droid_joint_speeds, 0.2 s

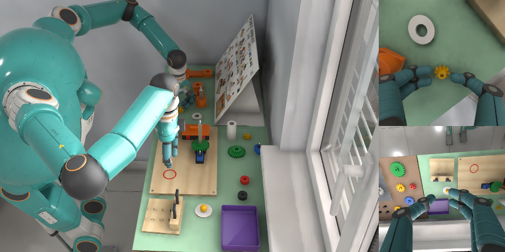R joints 84 85 -49 124 101 -96 -21, 397 -270 262, 0 0 -100, 13 99 0, 25, tips 0 -21 145, 12 21 146, -12 21 146. L joints 69 68 -72 107 -107 71 -94, 441 265 11, 0 0 -100, -87 -49 0, 31, tips 0 23 128, 12 -25 130, -12 -25 130. Torso joints 438. Base. Camera 414 -1147 1114, 3 76 -65, 100 -7 -3

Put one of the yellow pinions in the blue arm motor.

[0.00, 0.00, 0.00, 0.00, 0.00, 0.00, 0.00, 0.80, 0.000, 0.000, 0.000, 0.000, 0.000, 0.000, 0.000, 0.000, 0.000, -0.02, -0.04, -0.01, -0.06, -0.02, -0.03, -0.02, 0.83, 0.000, 0.008, 0.002, 0.000, 0.000, 0.003, 0.000, -0.003, 0.002, 0.000, 0.000, 0.000, 0.00]
